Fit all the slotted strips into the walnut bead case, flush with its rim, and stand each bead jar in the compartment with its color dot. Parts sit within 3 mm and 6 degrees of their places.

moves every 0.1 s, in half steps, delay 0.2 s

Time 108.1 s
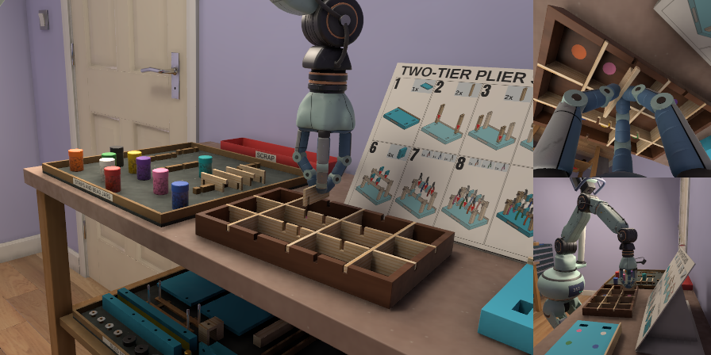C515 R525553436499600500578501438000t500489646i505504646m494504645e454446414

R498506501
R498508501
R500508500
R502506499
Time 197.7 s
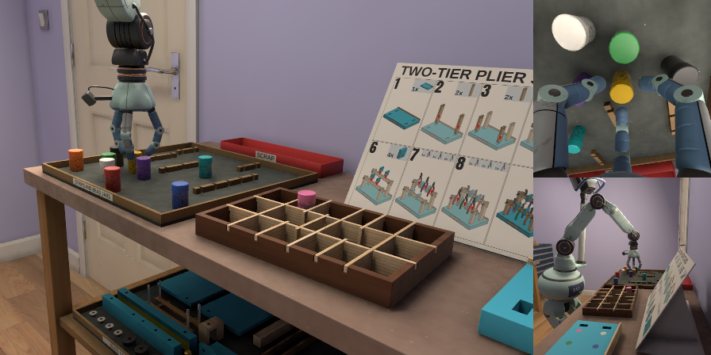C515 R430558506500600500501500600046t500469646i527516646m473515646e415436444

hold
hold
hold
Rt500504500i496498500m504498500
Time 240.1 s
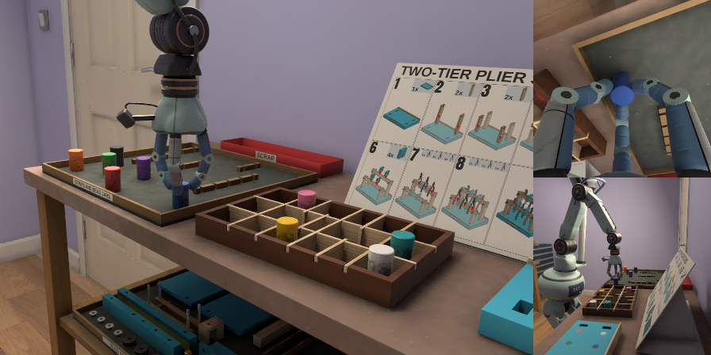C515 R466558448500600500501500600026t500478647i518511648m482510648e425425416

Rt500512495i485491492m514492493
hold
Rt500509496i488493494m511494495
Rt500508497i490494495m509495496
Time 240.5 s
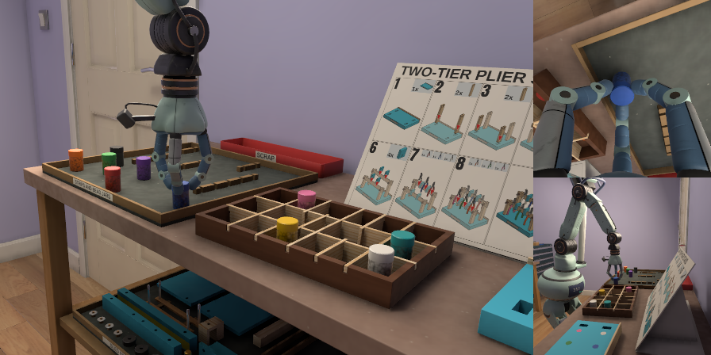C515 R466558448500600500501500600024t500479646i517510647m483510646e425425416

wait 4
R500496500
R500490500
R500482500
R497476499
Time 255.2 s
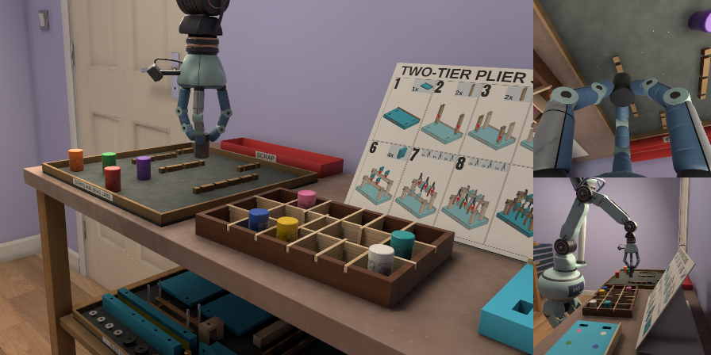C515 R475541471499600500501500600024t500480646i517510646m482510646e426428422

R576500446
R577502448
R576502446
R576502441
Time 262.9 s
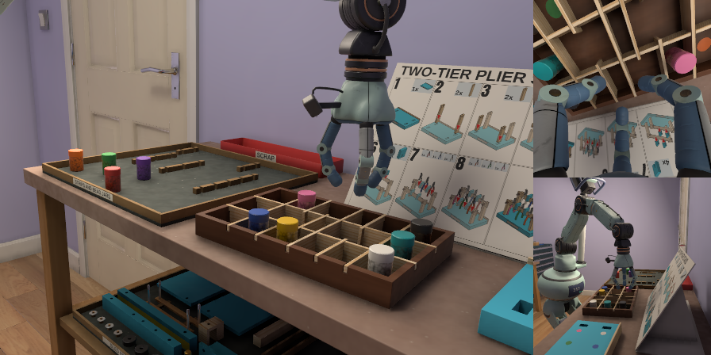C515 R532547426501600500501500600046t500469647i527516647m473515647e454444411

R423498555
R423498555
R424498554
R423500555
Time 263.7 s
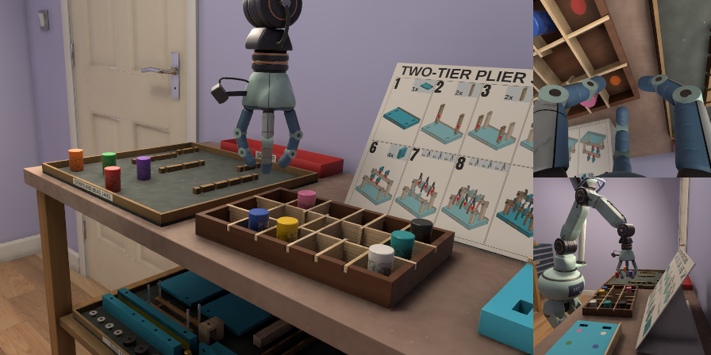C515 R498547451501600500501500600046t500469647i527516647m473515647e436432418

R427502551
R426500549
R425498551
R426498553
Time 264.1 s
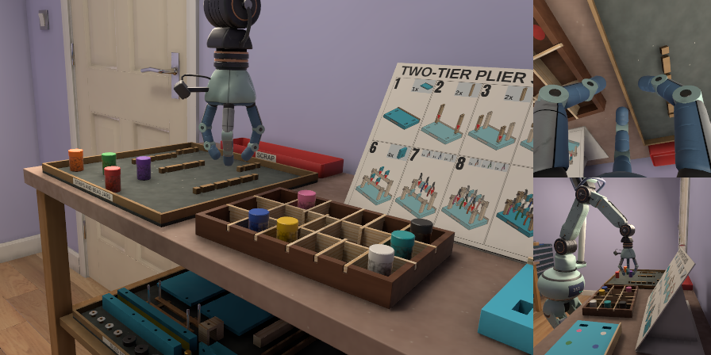C515 R482547462501600500501500600046t500469647i527516647m473515647e428428421

R426498553
R423500552
R423500552
R423500552
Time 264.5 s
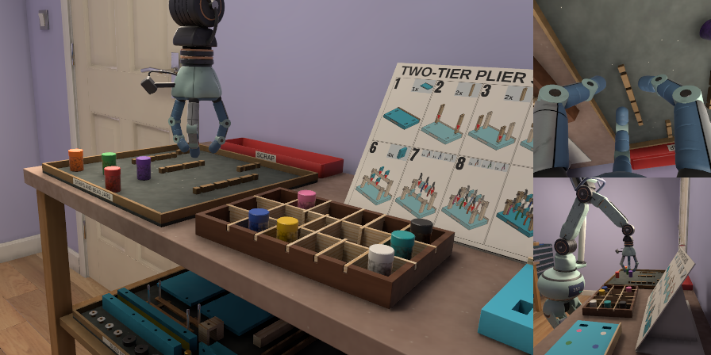C515 R465547474501600500501500600046t500469647i527516647m473515647e422427424

R422500553
R422502553
R432514548
R447528538
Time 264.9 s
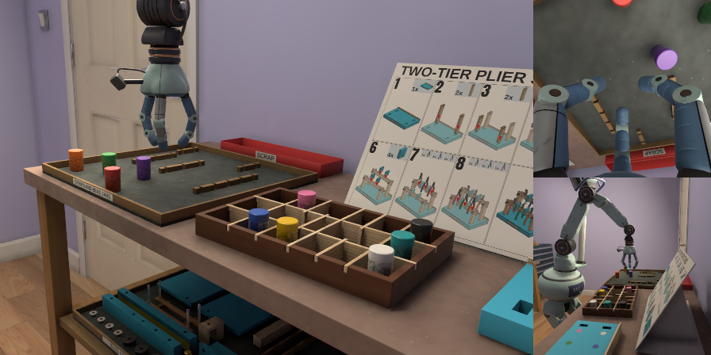C515 R448547486501600499501500600046t500469647i527516647m473515647e418427428

R467532523
R486530512
R495528503
R500524500
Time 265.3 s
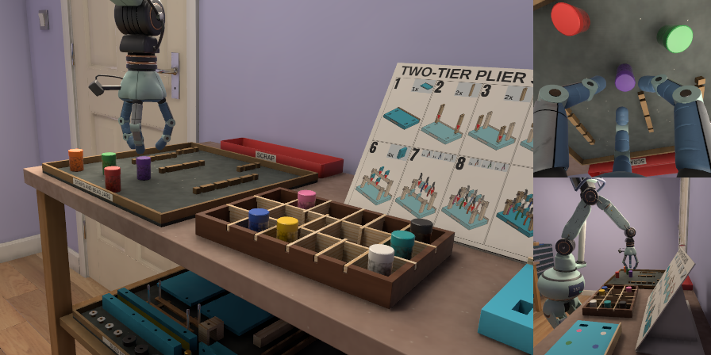C515 R438552493500600499501501600046t500469647i527516647m473515647e417430435

R501518497
R501514497
R502510499
R500506500
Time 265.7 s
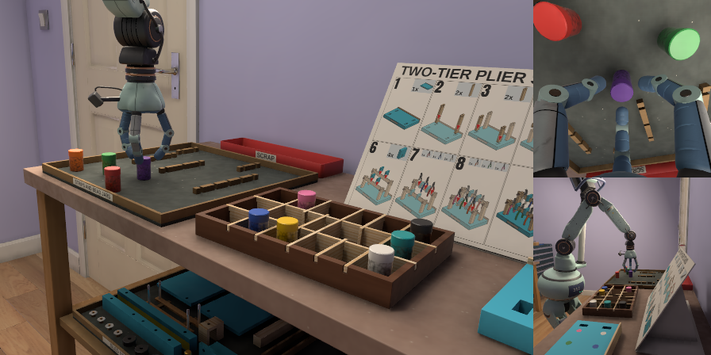C515 R438557493500600500501500600046t500469647i527516647m473515647e418432437

hold
hold
hold
Rt500505500i495497500m505497500
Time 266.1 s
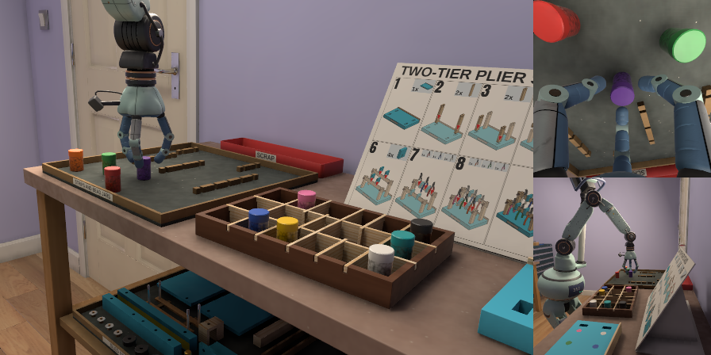C515 R438558493500600500501500600046t500469647i527516647m473515647e418432437

hold
Rt500505500i495497500m505497500
Rt500505500i495497500m505497500
Rt500505500i495497500m505497500
Rt500505500i495497500m505497500
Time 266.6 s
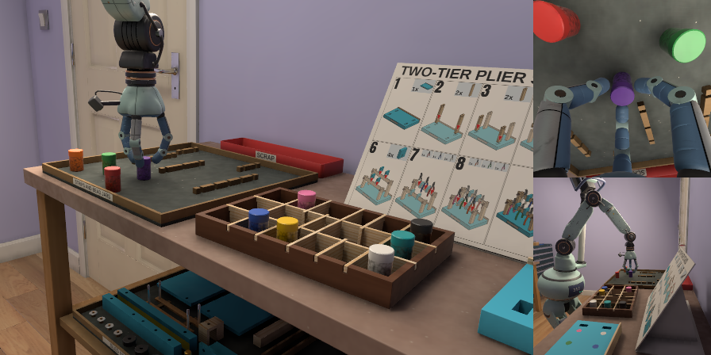C515 R438558493500600500501500600032t500476647i521512647m479512647e418432437

Rt500505500i495497500m505497500
Rt500502499i496498498m504498498
Rt500506497i491495495m509495495
Rt500510495i486492492m514492492
Rt500511495m514492492
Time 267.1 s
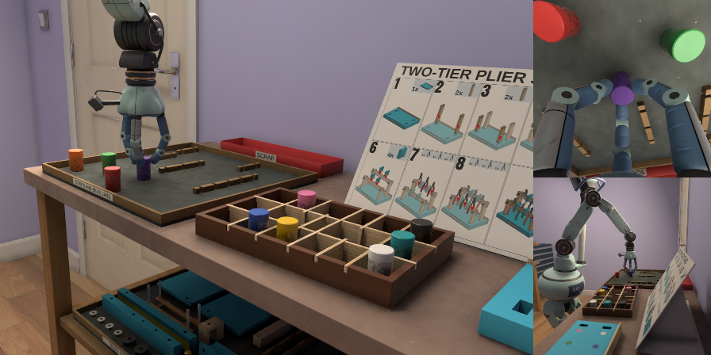C515 R438558493500600500501500600026t500479647i518511647m482511647e418432437

Rm514492493
hold
hold
hold
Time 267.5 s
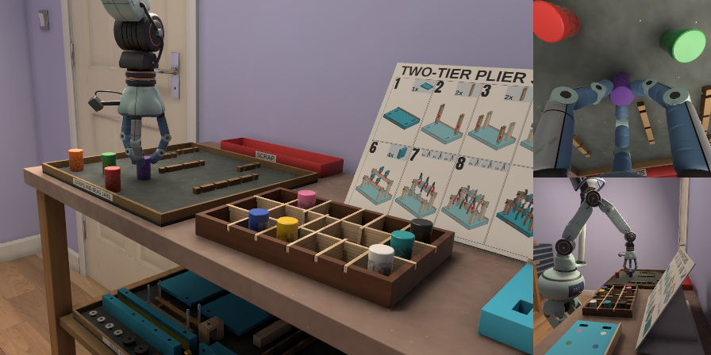C515 R438558493500600500501500600024t500479646i517510646m483510646e418432437

hold
R500496500
R500490500
R500482500
R501476502
R501466502
R503458501
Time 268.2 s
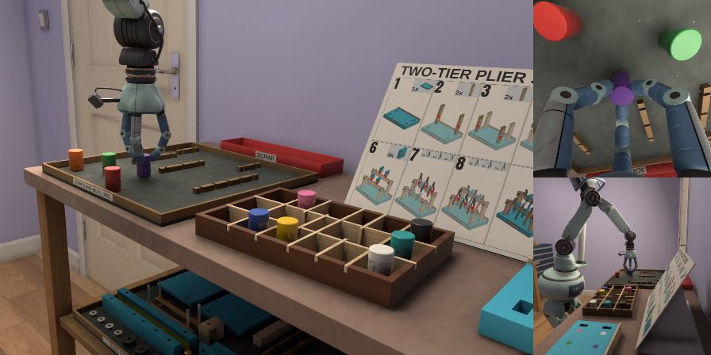C515 R438555493500600500501500600024t500479646i517510646m483510646e417430435

R512448494
R528448484
R549462468
R568480457
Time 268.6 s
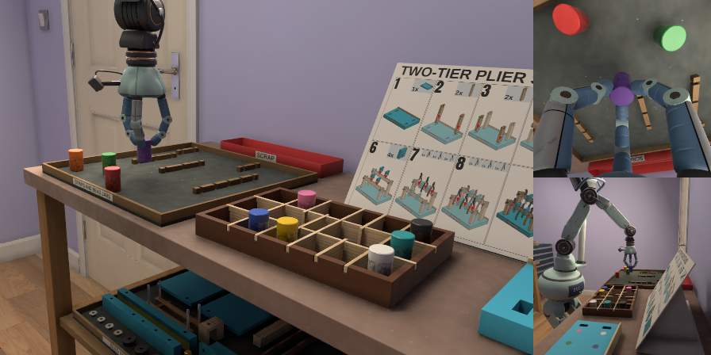C515 R440545492500600500501500600024t500479646i517510646m483510646e416427429

R576494450
R577498448
R577500448
R577500448
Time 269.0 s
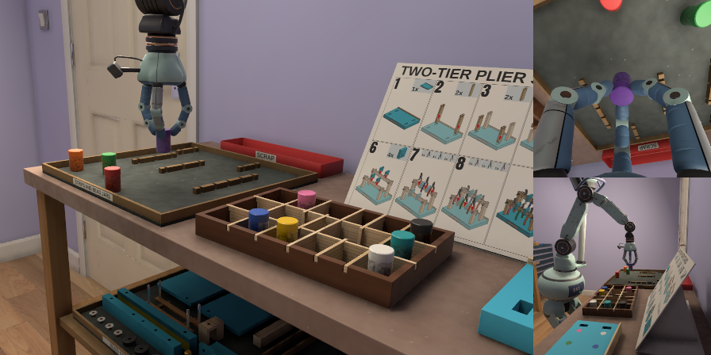C515 R455541483499600500501500600024t500479646i517510646m483510646e419425423

R576500446
R574498447
R574498447
R572500448
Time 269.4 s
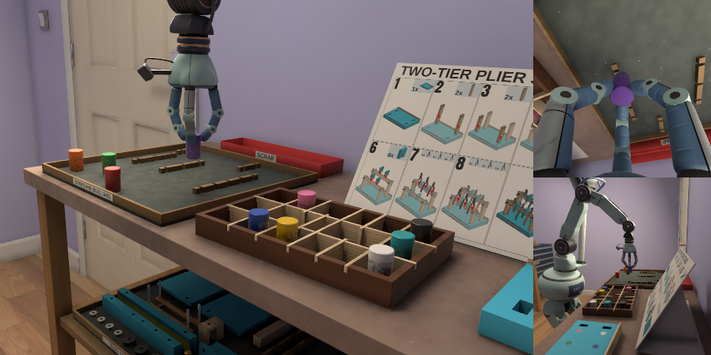C515 R471541471499600500501500600024t500480646i517510646m483510646e424426420

R574500447
R577500448
R576500446
R574500447
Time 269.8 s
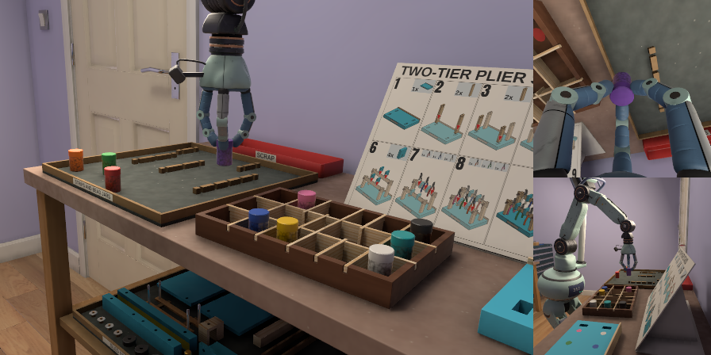C515 R487541459499600500501500600024t500480646i517510646m483510646e431429418

R577500448
R577500448
R577500448
R578502447
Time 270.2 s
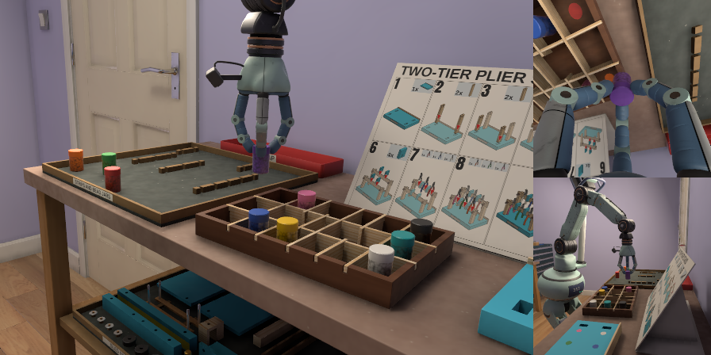C515 R504541447499600500501500600024t500480646i517510646m483510646e439433415

R577504448
R576504450
R576502450
R573500449
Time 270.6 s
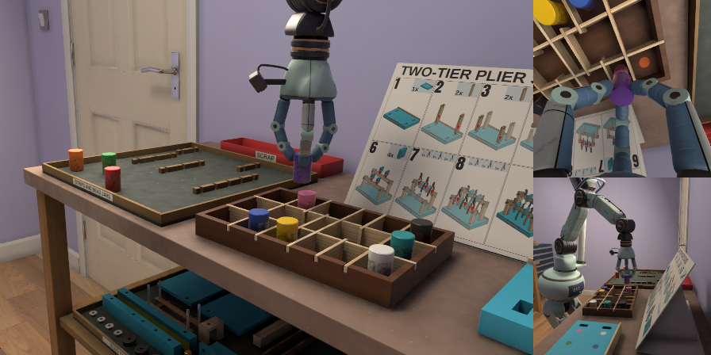C515 R521542435499600500501500600024t500480646i517510646m483510646e449440412

R573500449
R573500449
R566510453
R554518461
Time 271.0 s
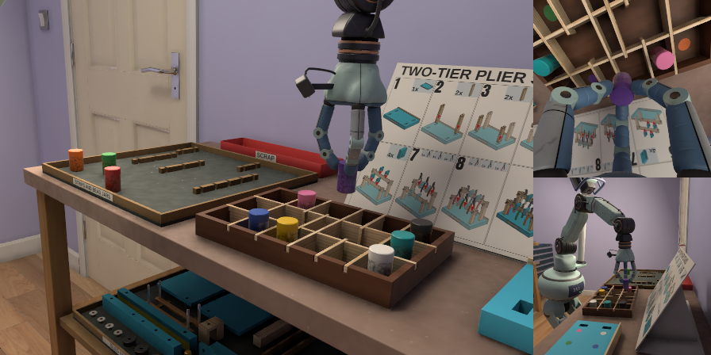C515 R537542424499600500501500600024t500480646i517510646m483510646e459449408

R535524476
R519528488m513491493
R507522496
R502516499
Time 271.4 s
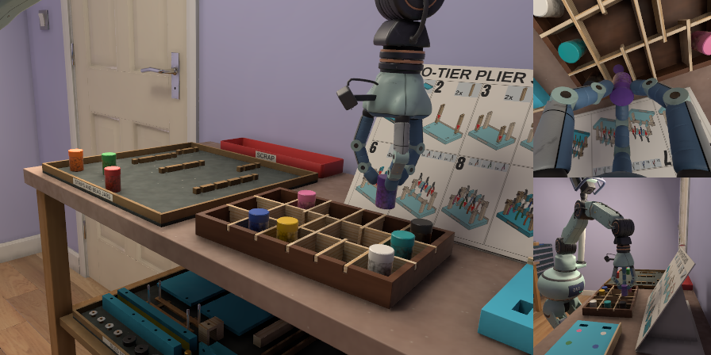C515 R547546416499600500501500600024t500480646i517510646m483510646e466457406

R500510500
R500506500
hold
hold
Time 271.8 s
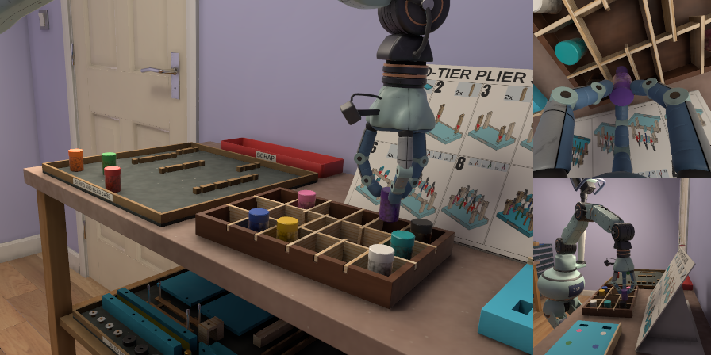C515 R548549416500600500501500600024t500479646i517510646m482510646e466458406

hold
R500502500
R502506499
R501512502
R501514502
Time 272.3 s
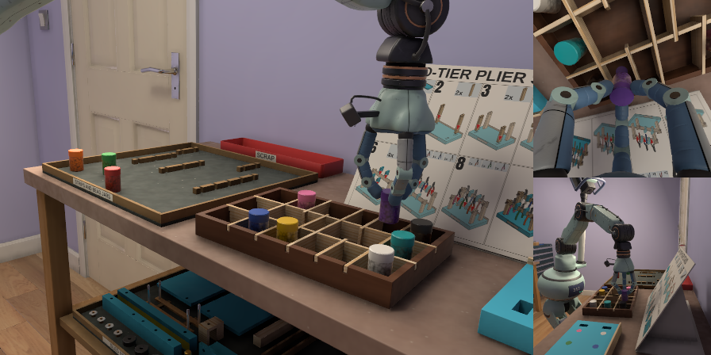C515 R548550416500600500501500600024t500479646i517510646m482510646e467459406

R500516500
R500518500
R500518500
R500516500
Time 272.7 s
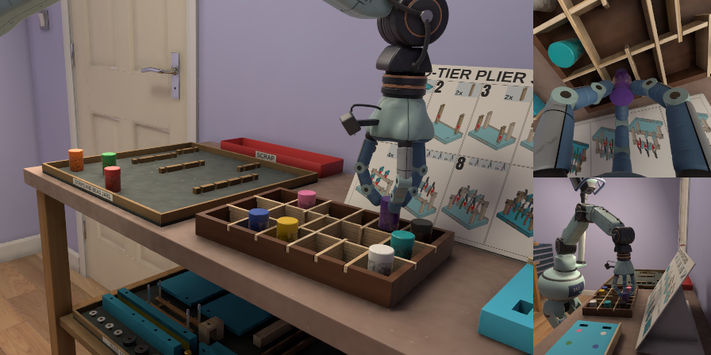C515 R548553416500600500501500600024t500479646i517510646m482510646e467460406

R500512500
R500510500
R500508500
R500508500
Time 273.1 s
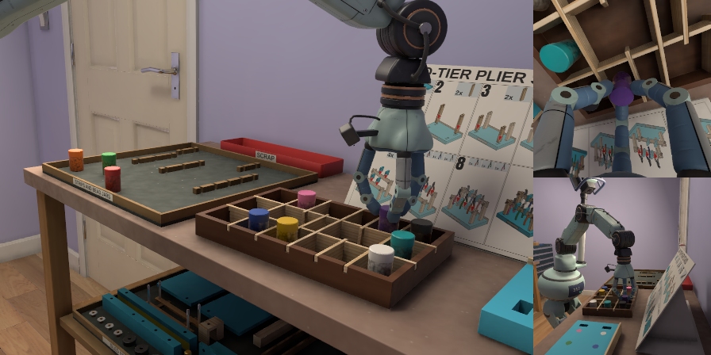C515 R548556416500600500501500600024t500479646i517510646m482510646e468461406

R500506500
R500504500
hold
hold
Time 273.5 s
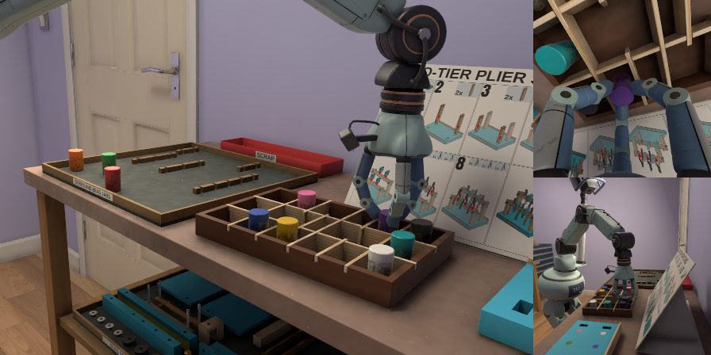C515 R548558416500600500501500600024t500479646i517510646m482510646e468462406

hold
Rt500506498i494496497m507496497
Rt500500501i499500500m501500500
Rt500498500i502501500m498501500
R500502500t500496500i503502500m497502500
Rt500492499i507504499m493504499
Rt500494500i506504500
Rm496502500
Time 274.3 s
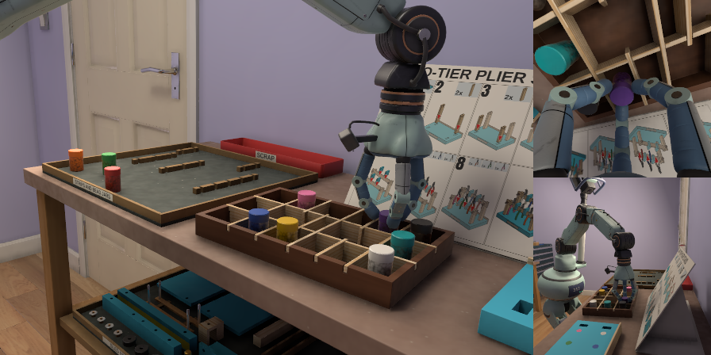C515 R548558416500600500501500600031t500476647i520511647m480512647e468462406

Ri502501500
hold
R500498500
hold
R500496500
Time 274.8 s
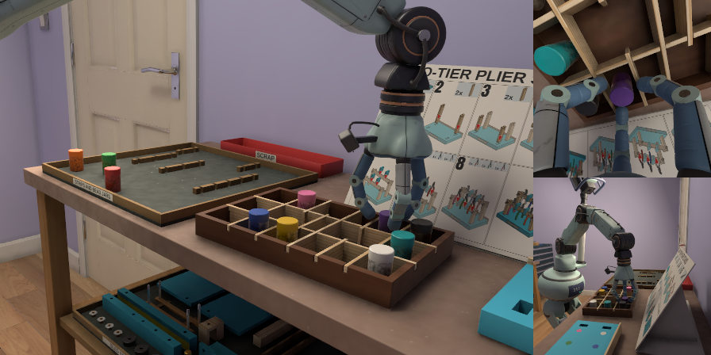C515 R548558416500600500501500600042t500471647i525515646m474514646e468462406

R500490500
R500484500
R500478500
R501472502
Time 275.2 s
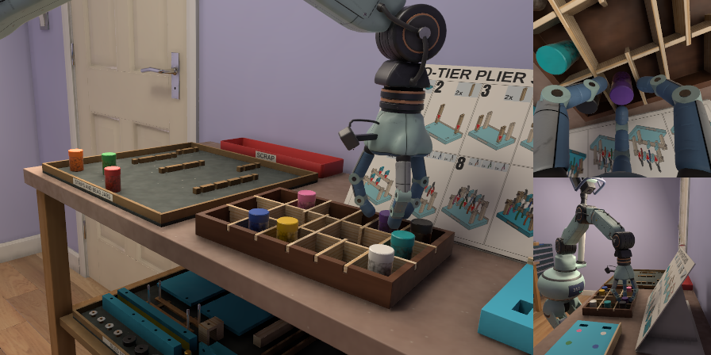C515 R548556416500600500501500600042t500471647i525515646m474514646e468461406

R501476502
R500490500
hold
hold
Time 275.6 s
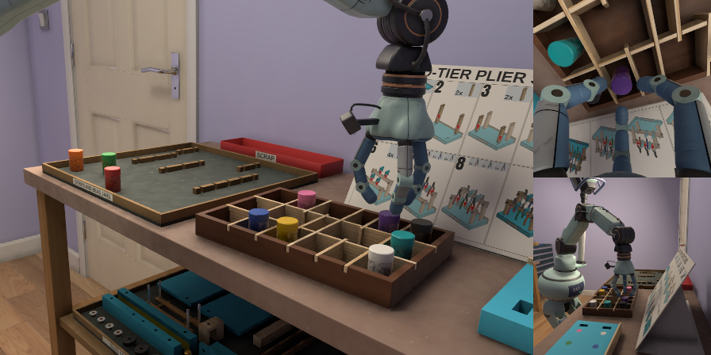C515 R548551417500600500501500600042t500471647i525515646m474514646e467459406

R484492508t500498500i502501500m499501500
R467484519
R447480532
R430482540
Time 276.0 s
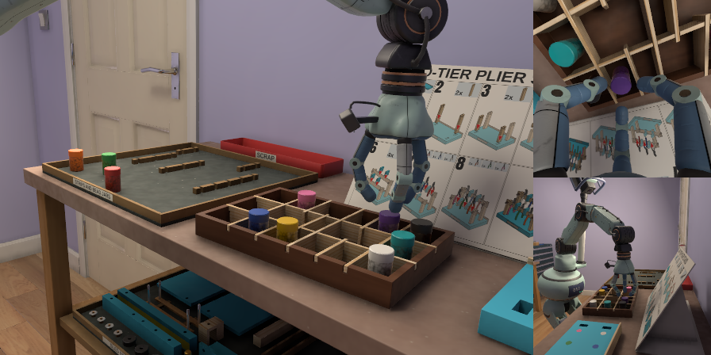C515 R546550418500600500501500600044t500470647i526515646m474515646e464456407

R422488546
R422496549
R421500547
R422500544
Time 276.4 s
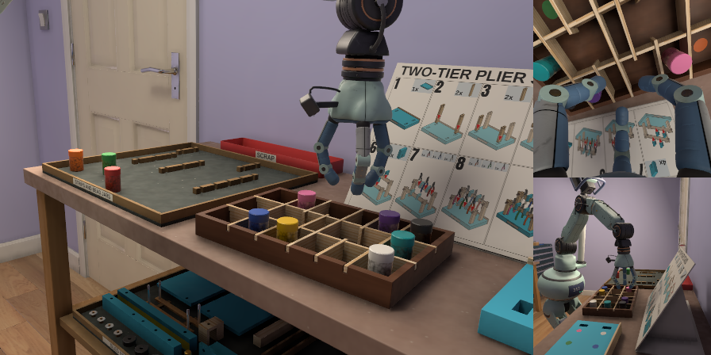C515 R531547427500600500501500600046t500469647i527516646m474515646e454444411

R420498545
R419498548
R421500547
R422500546
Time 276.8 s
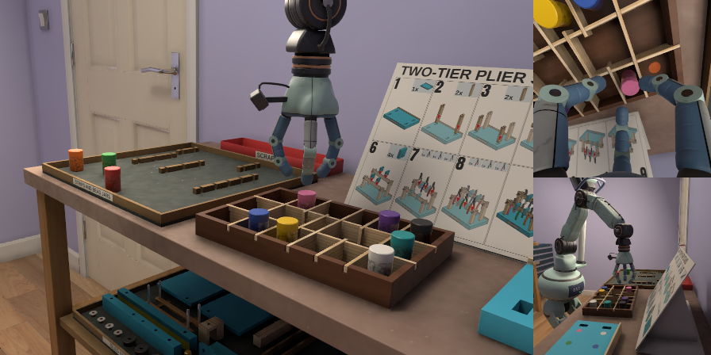C515 R513547437501600500501500600046t500469647i527516646m474515646e443436414

R422498546
R422498544
R420500545
R420502545
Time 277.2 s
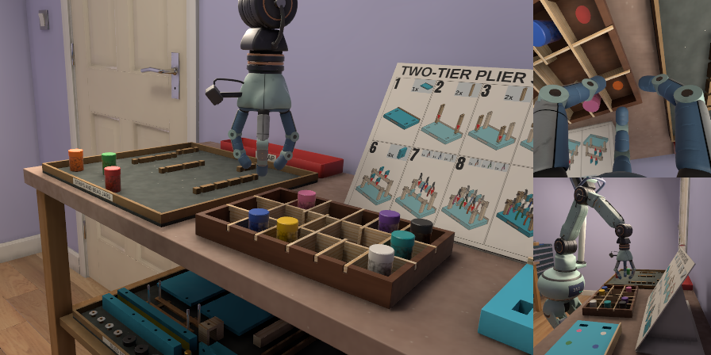C515 R496547447501600500501500600046t500469647i527516646m474515646e434430416

R420500545
R417498544
R422500544
R424500545
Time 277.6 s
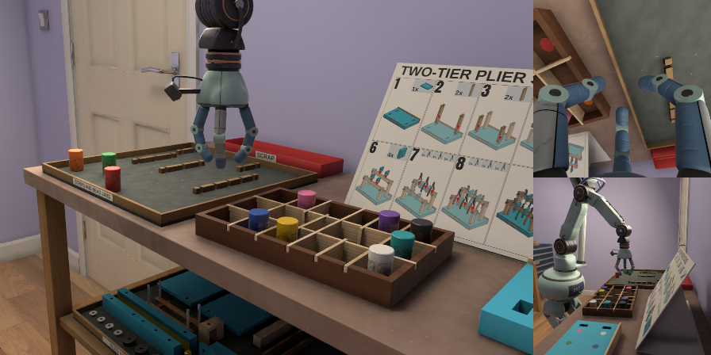C515 R478547458501600500501500600046t500469647i527516646m474515646e426426418

R422500546
R422498546
R422496549
R422496549
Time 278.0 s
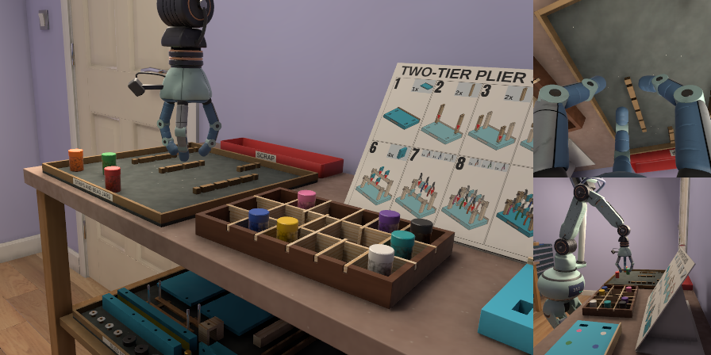C515 R461547468501600499501501600046t500469647i527516646m474515646e420424420

R419500548
R420504545
R418504546
R419502548
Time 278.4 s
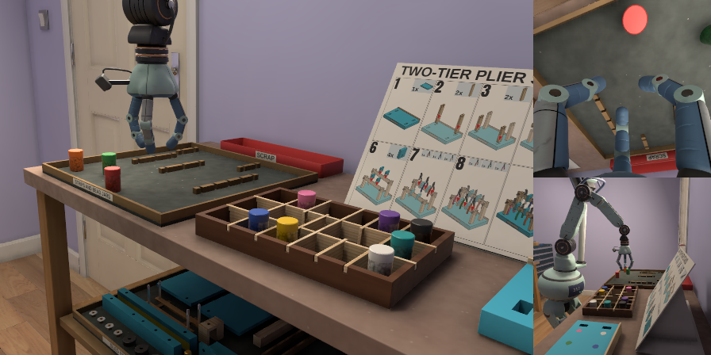C515 R444547479501600499501501600046t500469647i527516646m474515646e415424423

R421498547
R421498547
R420500545
R422502544
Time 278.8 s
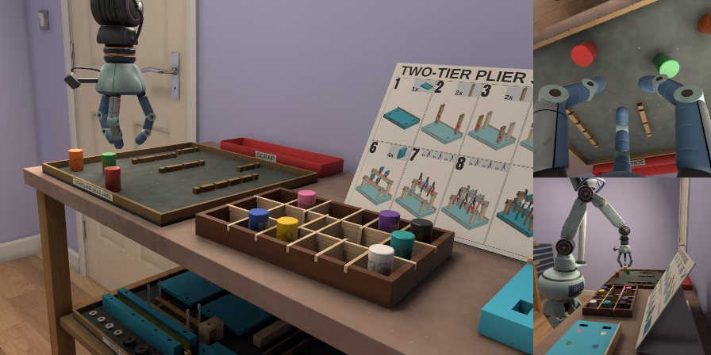C515 R426547489501600500501500600046t500469647i527516646m474515646e410425429

R422502546
R422504546
R433512541
R446524534
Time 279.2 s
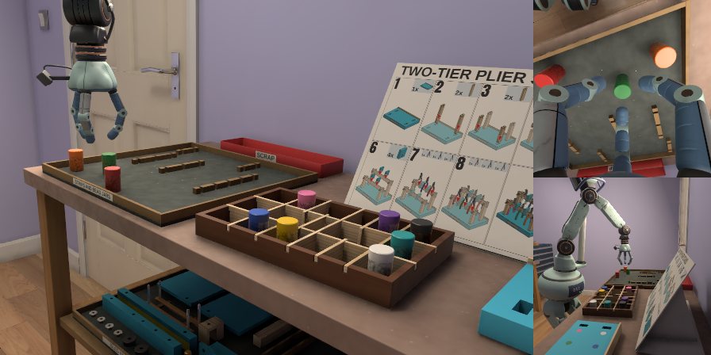C515 R409547499501600500501500600046t500469647i527516646m474515646e405427436

R466530522
R482530509
R494526501
R499524498
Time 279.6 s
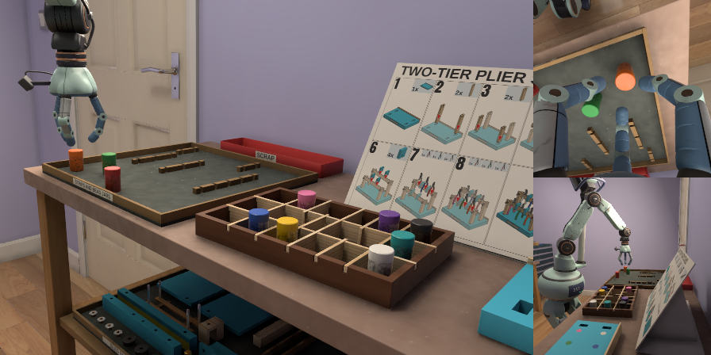C515 R398552506500600499501500600046t500469647i527516646m474515646e402431443

R500518500
R500512500
R500508500
R500506500
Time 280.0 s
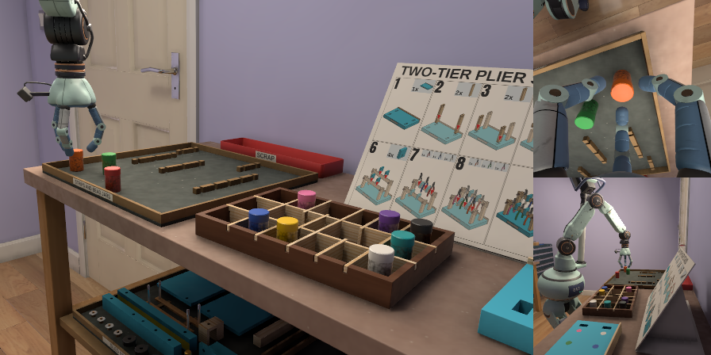C515 R398557506500600500501500600046t500469647i527516646m474515646e403432445

R501504502
hold
hold
hold
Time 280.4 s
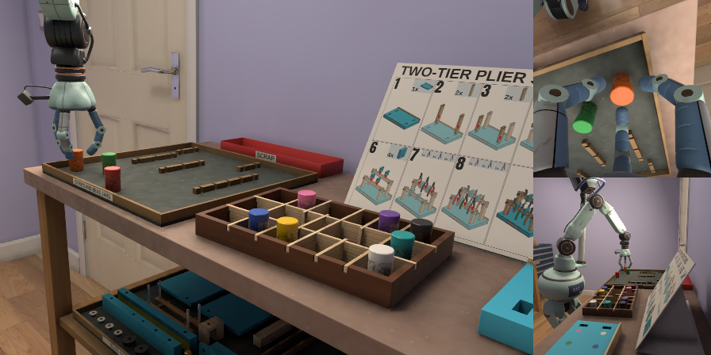C515 R398558506500600500501500600046t500469647i527516646m474515646e403433446

Rt500505500i496498500m504498500
hold
Rt500505500i496498500m504498500
Rt500505500i496498500m504498500
Rt500505500i496498500m504498500
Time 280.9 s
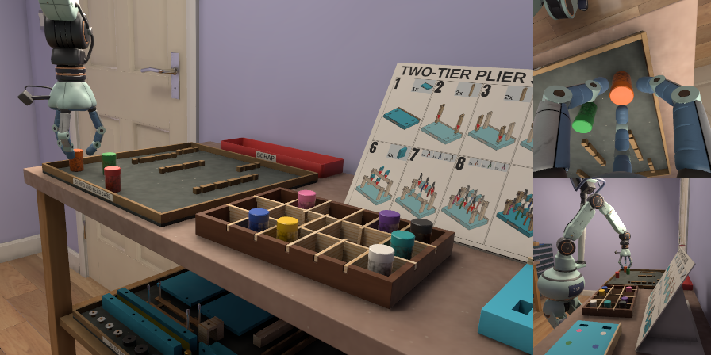C515 R398558506500600500501500600037t500474647i524514646m477513646e403433446

Rt500505500i496498500m504498500
Rt500505500i496498500m504497500
Rt500505500i496498500m504497500
Rt500502499i498498499m503498499
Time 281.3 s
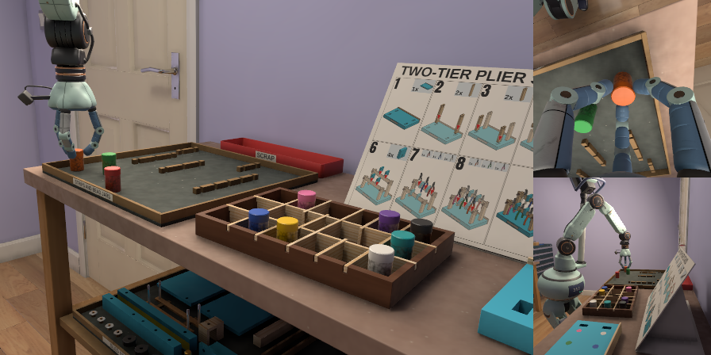C515 R398558506500600500501500600027t500480647i519512647m481511647e403433446

Rt500506497i493495496m508496496
Rt500510495i488492494m513493493
Rt500511495i487492494m513492493
Ri487493494
hold
